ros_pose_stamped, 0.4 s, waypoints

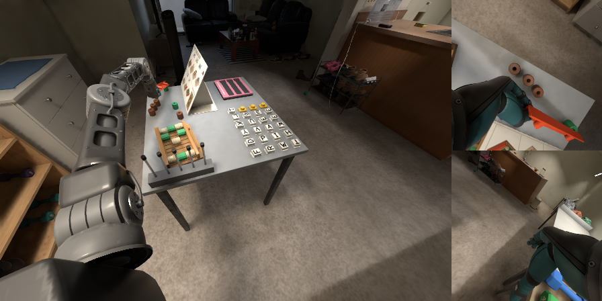R 433 -365 162, 0 0 -100, 100 0 0, 96, tips 15 -12 123, 21 106 124, 4 106 125, -13 107 122. L 223 1028 114, 47 76 -45, 32 32 89, 0, tips 13 -39 124, 23 -51 125, 6 -53 125, -11 -43 55. Base. Head 63 49. Camera 195 70 555, 30 59 -75, 89 -45 0
right_pose: {position: {x: 0.4327, y: -0.3651, z: 0.1624}, orientation: {x: -0.707, y: -0.707, z: 0.000, w: 0.000}}
right_gripper: {position: 0.0960}
right_thumb: {thumb_x: 0.0149, thumb_y: -0.0120, thumb_z: 0.1231}
right_index: {index_x: 0.0211, index_y: 0.1056, index_z: 0.1242}
right_middle: {middle_x: 0.0039, middle_y: 0.1062, middle_z: 0.1253}
right_ring: {ring_x: -0.0125, ring_y: 0.1067, ring_z: 0.1216}
left_pose: {position: {x: 0.2229, y: 1.0282, z: 0.1138}, orientation: {x: 0.275, y: 0.805, z: 0.513, w: 0.115}}
left_gripper: {position: 0.0000}
left_thumb: {thumb_x: 0.0135, thumb_y: -0.0389, thumb_z: 0.1236}
left_index: {index_x: 0.0234, index_y: -0.0506, index_z: 0.1250}
left_middle: {middle_x: 0.0061, middle_y: -0.0533, middle_z: 0.1248}
left_ring: {ring_x: -0.0107, ring_y: -0.0428, ring_z: 0.0554}
base: {forward: 0.0000, left: 0.0000, turn_left: 0.000}
head: {pan: 1.100, tilt: 0.850}

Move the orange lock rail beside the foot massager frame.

right_pose: {position: {x: 0.4328, y: -0.3652, z: 0.1624}, orientation: {x: -0.707, y: -0.707, z: 0.000, w: 0.000}}
left_pose: {position: {x: 0.2131, y: 1.0268, z: 0.1177}, orientation: {x: 0.253, y: 0.813, z: 0.507, w: 0.133}}
left_thumb: {thumb_x: 0.0198, thumb_y: -0.0737, thumb_z: 0.1046}
left_index: {index_x: 0.0175, index_y: -0.0287, index_z: 0.1123}
left_middle: {middle_x: 0.0053, middle_y: -0.0414, middle_z: 0.1187}
head: {pan: 1.098, tilt: 0.851}
